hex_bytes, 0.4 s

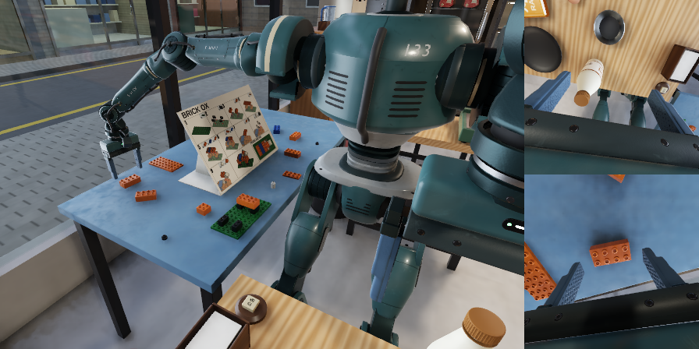R -466 516 919, 0 100 0, -60 0 -80, 84. L 157 215 151, 0 100 0, -87 0 50, 110. Base. Camera 575, 0 50 86, 100 0 0

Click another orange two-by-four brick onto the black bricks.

7ED7FD84580280181C35F800800800800800800000800800800
